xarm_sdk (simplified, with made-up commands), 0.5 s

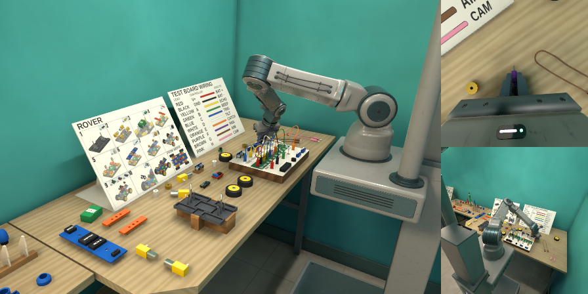R 551 -250 15, 38 -27 -88, -56 -83 1, 11. Base. Camera -73 1168 609, 47 -80 -38, -85 -52 2
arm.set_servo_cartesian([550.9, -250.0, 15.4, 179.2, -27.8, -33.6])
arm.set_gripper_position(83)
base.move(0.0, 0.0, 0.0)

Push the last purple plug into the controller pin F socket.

arm.set_servo_cartesian([550.3, -249.6, 46.6, 179.4, -24.7, -34.8])
arm.set_gripper_position(2)
